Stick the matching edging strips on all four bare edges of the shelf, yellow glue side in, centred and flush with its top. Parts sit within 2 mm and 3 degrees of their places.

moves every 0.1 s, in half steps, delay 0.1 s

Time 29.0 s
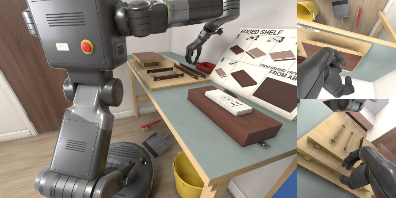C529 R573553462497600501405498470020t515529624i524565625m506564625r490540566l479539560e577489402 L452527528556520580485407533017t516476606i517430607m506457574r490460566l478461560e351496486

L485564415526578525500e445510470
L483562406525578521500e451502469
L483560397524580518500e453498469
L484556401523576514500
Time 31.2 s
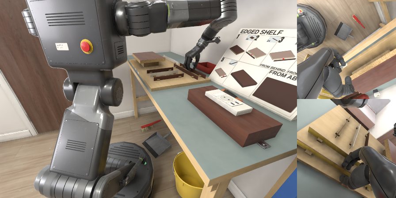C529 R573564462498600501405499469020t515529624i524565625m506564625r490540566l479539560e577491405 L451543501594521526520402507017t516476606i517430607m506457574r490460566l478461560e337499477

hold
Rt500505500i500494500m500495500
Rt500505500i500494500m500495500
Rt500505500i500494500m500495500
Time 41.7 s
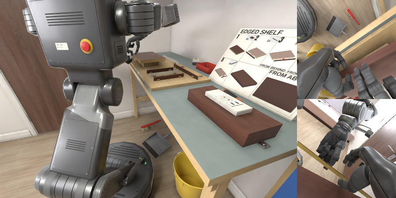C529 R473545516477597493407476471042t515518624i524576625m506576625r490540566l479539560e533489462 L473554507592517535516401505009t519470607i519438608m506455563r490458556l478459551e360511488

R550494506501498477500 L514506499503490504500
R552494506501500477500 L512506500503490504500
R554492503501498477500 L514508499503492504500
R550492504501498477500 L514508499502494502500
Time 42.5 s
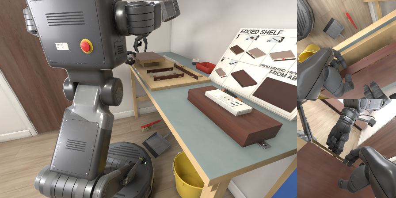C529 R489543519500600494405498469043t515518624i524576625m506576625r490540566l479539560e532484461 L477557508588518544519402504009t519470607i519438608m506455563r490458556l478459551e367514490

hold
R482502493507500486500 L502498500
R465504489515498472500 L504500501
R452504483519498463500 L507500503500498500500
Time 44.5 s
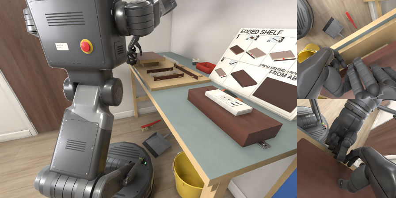C529 R480552516531594511410533471043t515518624i524576625m506576625r490540566l479539560e527476462 L479557510587518545518402504008t518469606i517437609m506455563r490457556l478459551e370514490

L501500496
hold
L503500495t500494498i502510495
hold
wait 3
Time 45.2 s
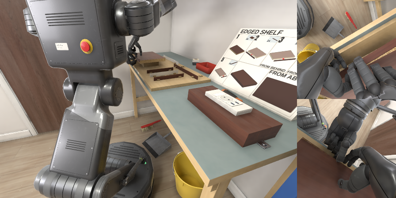C529 R480552516531594511410533471043t515518624i524576625m506576625r490540566l479539560e527476462 L480558509587519545519402504008t519470606i518438609m506455563r490457556l478459551e370514490

R493498497
R485494495
R482486491
R484474493
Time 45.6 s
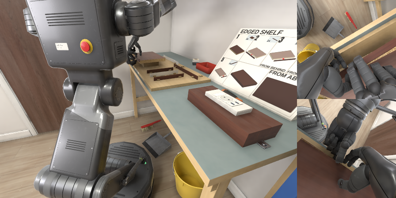C529 R478552516531594511410533471043t515518624i524576625m506576625r490540566l479539560e526475462 L480558509587519545519402504008t519470606i518438609m506455563r490457556l478459551e370514490

R493468495498500502500 L500500498
R502466498497500507500 L498500498
R517470503495500513500 L495500497
R526472505490500518500 L495500497
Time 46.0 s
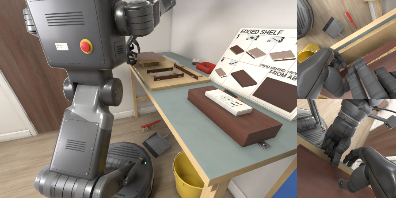C529 R477546515528595510409530470043t515518624i524576625m506576625r490540566l479539560e527474462 L479558509588518545518402504009t518470607i518438609m506455563r490457556l478459551e370514490

R537480509487502525500 L493498495
R541488510486502529500 L493498495
R545496509484502532500 L491498496
R543498510484500530500 L491498496
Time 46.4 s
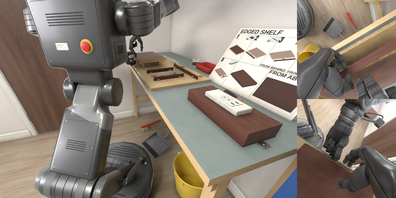C529 R483543517515599502406515470043t515518624i524576625m506576625r490540566l479539560e531478461 L478558509587519545519402504009t519470607i518438609m506455563r490457556l478459551e369514490

R530500506490500520500
R513500502
Lt498494496
hold
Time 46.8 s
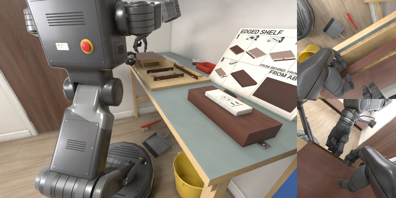C529 R488544518500600495405498469043t515518624i524576625m506576625r490540566l479539560e534485461 L477558508587519545519402504009t519470607i518438609m506455563r490457556l478459551e368514490

hold
hold
L500498498
R498498498
hold
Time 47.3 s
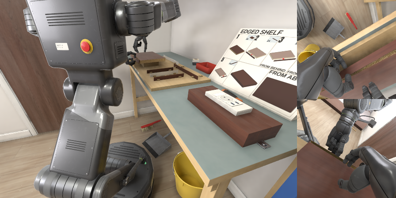C529 R488544518500600495405499469043t515518624i524576625m506576625r490540566l479539560e533485461 L477558508587519545519402504009t518470607i518438609m506455563r490457556l478459551e368514490

hold
hold
R483498495505500487500 L502496500500502500500
R465500491512500471500 L504496501500504500500
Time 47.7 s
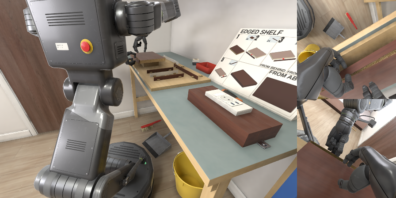C529 R488544518502600496405501469043t515518624i524576625m506576625r490540566l479539560e533484461 L477558508588519544519402504009t518470607i518438609m506455563r490457556l478459551e368514490

R454502485519498463500 L506496501500504500500
R456506485521498463500 L506496501500504500500
R467510490516500470500 L506496501
R476516495512500479500 L506496501
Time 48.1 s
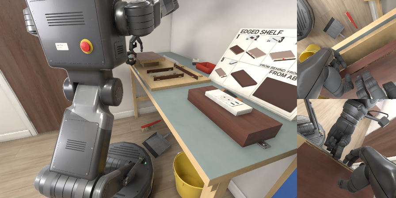C529 R480545516526596508408527470043t515518624i524576625m506576625r490540566l479539560e528475461 L479557509589519542519402504009t518470607i518438609m506455563r490457556l478459551e369513490

R489526498506500489500 L506498499
R500530498 L506498499
R506526499
R508516498
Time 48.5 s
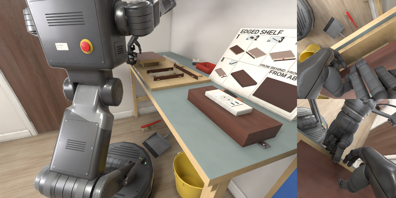C529 R479550516531595510410533471043t515518624i524576625m506576625r490540566l479539560e526476462 L480557509589519542519402504009t518470607i518438609m506455563r490457556l478459551e370513490

R506508499
R504502497 Li502510494
hold
hold
hold
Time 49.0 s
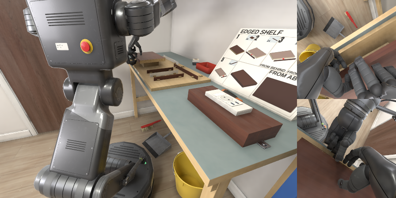C529 R480552516531595511410532471043t515518624i524576625m506576625r490540566l479539560e527476462 L480557509589519542519402504008t518470606i518438609m506455563r490457556l478459551e370513490

L500500498
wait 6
R493496495
R487492495 L500498500
R483482495
R485470495
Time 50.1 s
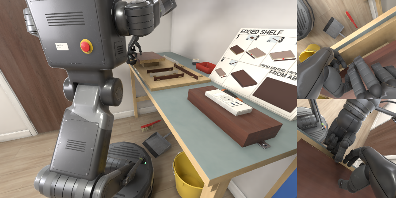C529 R479551516531595511410532471043t515518624i524576625m506576625r490540566l479539560e526476463 L480557509589519542519402504008t518470606i518438609m506455563r490457556l478459551e370513490

R489464496499500504500 L498496498
R493462497498500509500t500503500i500498500m500497500 L493494497
R496464499497500515500t500506500i500495500m500495500 L489492494
R494468499494500522500m500495500 L484488493500500502500
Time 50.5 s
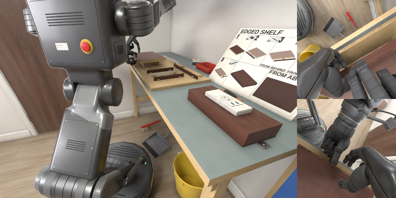C529 R477545516527596510409529471040t515520624i524575625m506574625r490540566l479539560e527474462 L479557509589519542519402504008t518470607i518438609m506455563r490457556l478459551e369513490

R491478498492500528500i500496500 L482484491
R492486500490500533500t500504499i499499500m500498499 L480482494498500502500
R492490500491500535500t499500500i500499500m500499500 L480482494499500504500
R490492500489500537500t500502500i500499500m500498500 L478482494
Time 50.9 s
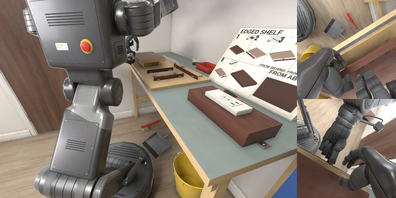C529 R474541516509600504405509469030t515525624i524571625m506570625r490540566l479539560e531479461 L475555508588520542520402505008t518470607i518438609m506455563r490457556l478459551e365510490

R488492500489500537500t500507499i500496500m500496500r500501498l500501498 L478482492499500504500
R490492500489502537500t500499500i500499500m500501500r500500501l500501500 L480482492
R488492502489502535500m500502500r500500501 L487486495
R490494502490500533500l500500501
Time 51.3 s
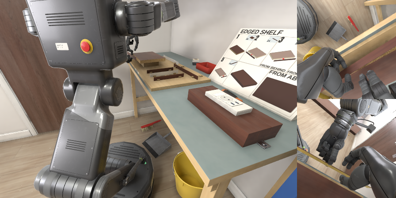C529 R471540516484599497406484470026t515528624i524568625m506568625r490540566l479540559e534488461 L471552507588523542523403505008t518470607i518438609m506455563r490457556l478459551e362508489

R492496502494500522500
R496498499498500511500
hold
hold
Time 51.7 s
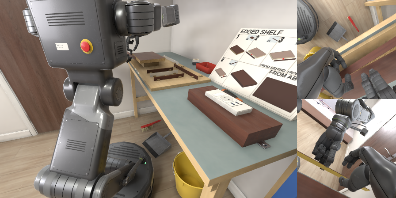C529 R470539516471596493409471471030t515524624i524569625m506570625r490540566l479539560e534492462 L471551507588523542523403505008t518470607i518438609m506455563r490457556l478459551e362508489

hold
hold
R497512495499496496500t500502500i500498500m500498500 Lt498494498i502510493
R492526491499490494500t500503500i500499500m500499500
R488532490499490494500t501508498i499497499m500497499r500500498l500500498
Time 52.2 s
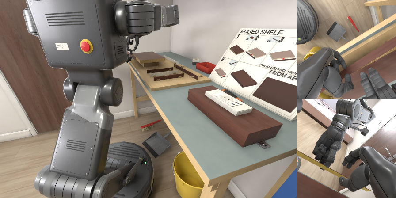C529 R469542516474596492409472469028t515526624i524568625m506569625r490540566l479539560e532492462 L471551507588523542523403505009t517470608i518439608m506455563r490457556l478459551e362508489

R490526492501492496500t500501500i499500500m501500500r499500500l500499500
R494522493t500505499i500497499m500497499r500500499l500500499
R497518495t499497501i501500501m500499501r500500501l500500501 Lt500492495i502508497
R497512496t500501500m500499500
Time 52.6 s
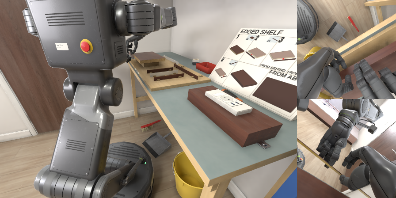C529 R468547515476597492410474466021t515530623i524566625m506566624r490540565l478539559e531494463 L471552507588523542523403506009t517471609i518440606m506455563r490457556l478459551e362508489

Rt501506499i500498500m500498499r500500498l501500499
R499502496t500498501i499500500m500500501r500500501l501500500
Rt500495502m500501501r500500501
Rt500493502i500501500m500501501r500500501l500500501
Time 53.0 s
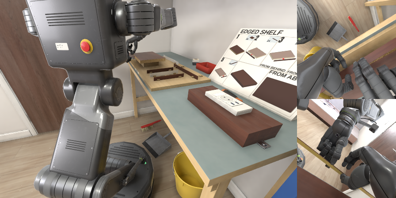C529 R468547515476597492410474465022t515530624i523566625m506566625r490540566l479539559e531495463 L471552507588523542523403506009t517471608i519438608m506455563r490457556l478459551e362508489

R502502498t501495501
R504506499
R506506501t500501500
R504502499
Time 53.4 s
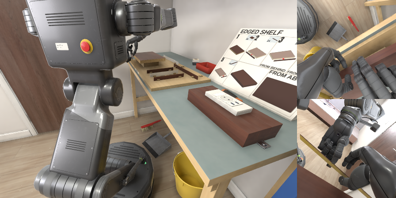C529 R468549515476597491410474466026t515525625i524566625m506567625r490540566l479539559e531496463 L471551507588523542522403505009t517470608i519439608m506455563r490457556l478459551e362508489

hold
hold
Rt500507500i500496501m500495500
hold
Rt500507500i500495500m500495500
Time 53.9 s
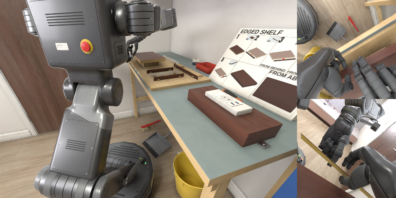C529 R469549515476597491410474466019t515530625i524565626m506564626r490540566l479539559e531496463 L471551507588523542523403505009t517470608i519439608m506455563r490457556l478459551e362508489

Rt500506500i500493500m500494500 Lt501492495i500508496
Rt500506500i500493500m500495500
Rt500506500i500493500m500494500
Rt500507499i500493499m500494499
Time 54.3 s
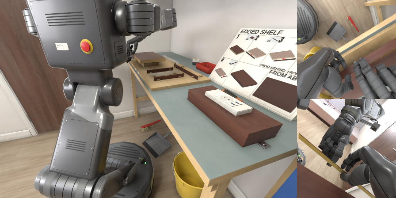C529 R469549515476597491410474466005t515537625i524557626m506557626r490540566l479539559e531496463 L471551507588523542523403505009t517470608i518438608m506455563r490457556l478459551e362508489

Rm500494499
Rt500506498m500499499
Rt501513495i498494497m499497498r500500498l500500498
Rt502519492i497491496m499495496r500500497
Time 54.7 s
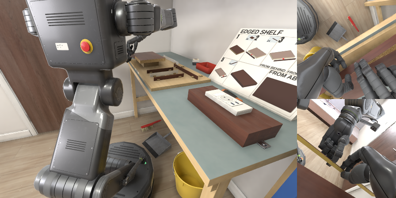C529 R469549515476597491410474466000t515540625i524554626m507554625r490540566l479539559e531496463 L471551507588523542523403505009t517470607i518438608m506455563r490457556l478459551e362508489

Rt502519493m499493497r500500497l501500497
Rt502517493i498490496r500500497
Rm500493497r500500497l501501498
Rr500500497l500500498
Rr500500497l500500498 Lt500496498i501504498
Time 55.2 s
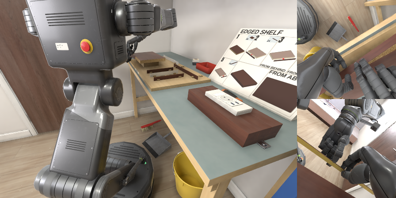C529 R469549515476597491410474466000t515542624i524554626m507553625r490540561l479540555e531496463 L471551507588523542523403505009t517470607i518438608m506455563r490457556l478459551e362508489

Lt501500500i500501500
Rr500501497l500501498 Lt500501500i500499500
Lt500502500i500498500
Lt500503500i500497500
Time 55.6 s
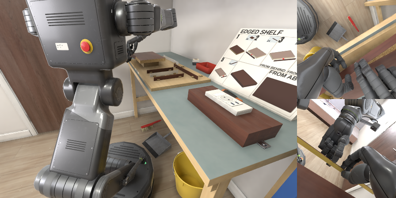C529 R469549515476597491410474466000t515542624i524554626m507554625r490540558l479540553e531496463 L471551507588523542523403505010t517471607i518438608m506455563r490457556l478459551e362508489

Rr499501499l500501498 Lt500503500i500497500
Lt499507500i499493500m500501504r500502504l500500502
Lt499507500m500502507l500501503
Rm499493496r500501499 Lt499505499m500502507r500502507l501502506
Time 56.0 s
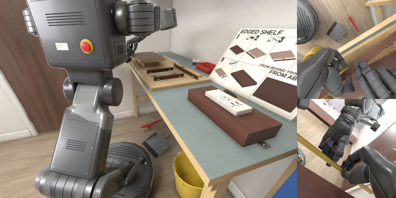C529 R469549515476597491410474466000t515542624i524553625m507554625r490541557l478541551e531495463 L471551507588523542523403505019t517478607i517431608m506456566r490459559l478459553e362508489

Lt500499499m500500506
Lm500500505r500500504l500500503
Lr500500502l500500502
Lm500500502r500500502l500500502
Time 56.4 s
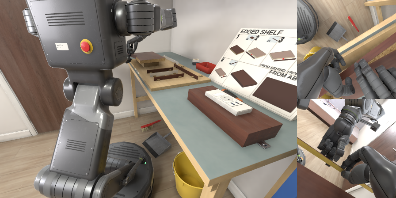C529 R469549515476597491410474466000t515542624i524553625m507554625r490542556l478541551e531496463 L471551507588523542523403505019t517477606i517429608m506457574r490460565l479460558e362508489

Lr500500502
hold
L500498498500502498500i500501499
L500498500496506491500t500499500
L500500502491512484500i500501500
L501500504489514478500
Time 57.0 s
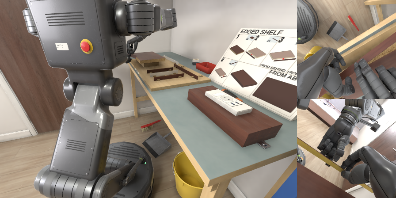C529 R469549515476597491410474466000t515542624i524553625m507554625r490542556l478541551e531496463 L471551507590520540519402506018t517476606i517430607m506457574r490459566l479460559e360508488

L502498502489514476500
L502498502492510483500
hold
hold
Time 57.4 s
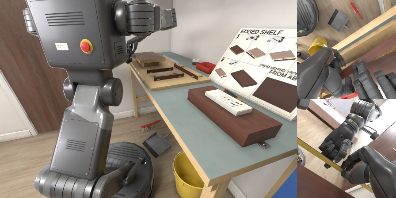C529 R468549515476597491410474466000t515542624i524553625m507554625r490542556l478541551e531496463 L472551507594511531507401512017t517476606i517430608m506457574r490459566l479460559e355510486

hold
L499496496
L497496496t500498499i500503499m500500499r500500499
Lt500498500i500502500m500500501r500501500
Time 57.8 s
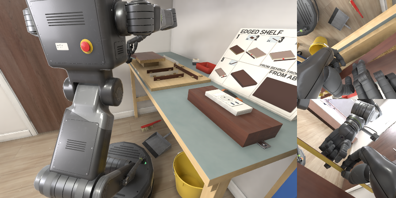C529 R469549515476597491410474466000t515542624i524553625m507554625r490542556l478541551e531496463 L472551507594511531507401512017t517476606i517431608m506457574r490459566l479460559e355510486

Lt501493500i501505500
Lt501496500i501505500m500500501r500500501
Lt500497500i500505500
Lt500499500i500505500
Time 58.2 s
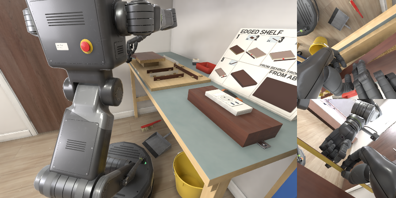C529 R469549515476597491410474466000t515542624i524553625m507554625r490542556l478541551e531496463 L472551507594511531507401512009t518470606i518437608m506457575r490460566l479460559e355510486

Lt500499500i500503500
Lt500498500
Lt500498500
Lt500499499i501503498m500500499r500500499
Lt500497498i501506497m500500497r500500497l500500498
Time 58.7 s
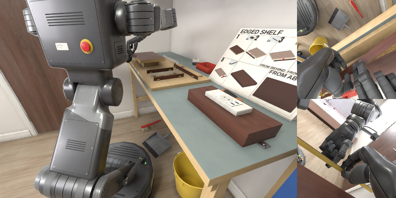C529 R469549515476597491410474466000t515542624i524553625m507554625r490542556l478541551e531496463 L472551507594511531507401512006t518468606i518439608m506457575r490460566l479460559e355510486

Lt501495497i502508496
Li501506497m500500497r500500497l501500497
Lt500501502i499497502m500500502r500500502l500500502
R500498498 L500498498r500500502l500500502
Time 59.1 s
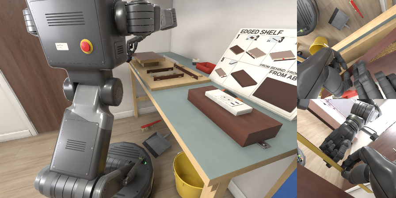C529 R469548515476597491410474466000t515542624i524553625m507554625r490542556l478541551e531495463 L472551507594511531507401512000t518463603i519444606m506457571r490460563l479460556e355510486

Li499495502
Rt503516494i497490496m499492496r500501500 Lr500500501l500500501
Li500499500
Li500501499
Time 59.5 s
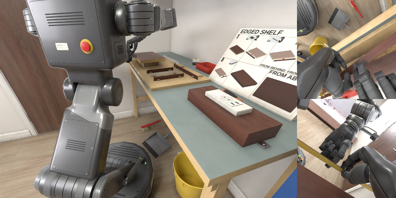C529 R468549515476597491410474466000t515542624i524553625m507554625r490543556l478541551e530495463 L471551507594511531507401512004t518466606i518438608m506457574r490460566l478461559e355510486

Lt500504500i500497499
Lt499509501i499491500
hold
Lt499506501i499495500
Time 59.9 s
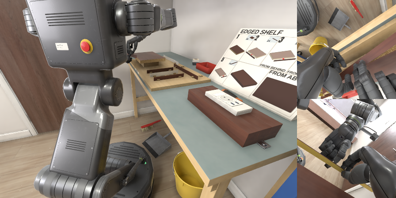C529 R468548515476597491410474466000t515542624i524553625m506554625r490543556l478541551e530495463 L471551507594511531507401512015t517474607i517431608m506457574r490460566l478461559e355510486

Lt500503500
Lt500501499
L502498498
L506496499500496498500
L508496500499494496500
